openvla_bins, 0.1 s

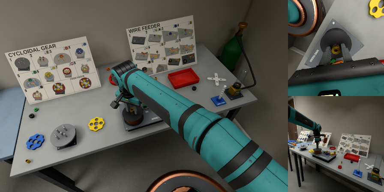R -55 65 770, 6 64 76, -92 -26 29, 32. Camera 734, -6 -64 -76

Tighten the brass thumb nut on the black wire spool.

128 129 128 125 102 96 74
